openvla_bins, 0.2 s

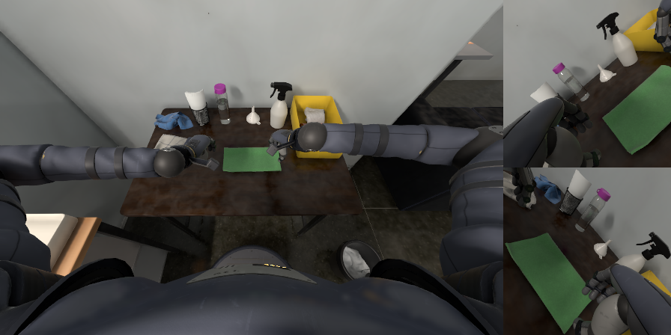R 95 -52 632, -2 52 85, -39 -79 48, 37, tips 15 21 124, 21 73 126, 4 73 125, -13 74 122, -28 76 109. L -153 -47 626, 9 32 94, -17 94 -30, 34, tips 15 -23 124, 21 -71 125, 4 -71 125, -13 -71 122, -27 -74 110. Base. Head 0 57. Camera 1300, 0 -54 -84

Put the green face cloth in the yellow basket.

124 125 129 125 126 120 104 128 128 128 128 128 128 128 128 128 128 128 128 128 128 128 123 124 127 120 123 127 106 128 131 128 128 126 128 128 126 128 128 125 128 128 126 128 128 128 128 128 128
